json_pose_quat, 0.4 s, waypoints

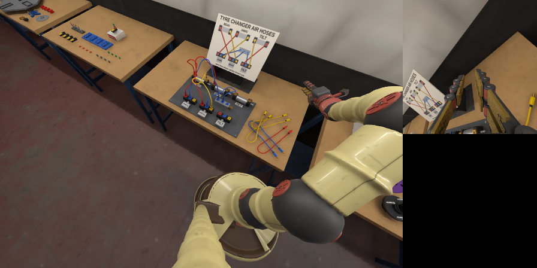R 704 -292 278, 91 3 -41, -31 -58 -75, 25. Base. Camera 36 199 862, 41 8 -91, 18 -98 0
{"arm": {"position": [0.704, -0.292, 0.278], "rotation": [0.260, -0.750, 0.375, -0.479], "gripper": 0.025}, "base": [0.000, 0.000, 0.000]}

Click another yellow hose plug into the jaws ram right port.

{"arm": {"position": [0.738, -0.264, 0.273], "rotation": [0.296, -0.573, 0.660, -0.384]}}
